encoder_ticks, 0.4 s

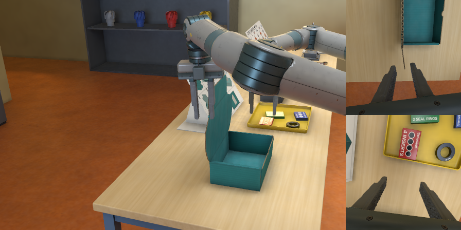R joints 93 54 -88 122 -87 92 -23, 506 -266 885, 0 1 -100, -100 -3 0, 80. L joints 117 35 -102 92 114 -95 -27, 611 201 1048, -5 0 -100, -99 -13 5, 35. Torso joints 601. Base. Camera 282 1271 1511, 35 -86 -38, -93 -35 -5
3101,2665,1045,3442,1061,3095,1783,80,3381,2445,883,3091,3349,970,1739,35,601,0,0,2048

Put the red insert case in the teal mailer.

3048,2774,1033,3415,1007,3067,1638,80,3379,2446,882,3093,3347,972,1739,35,602,0,0,2048
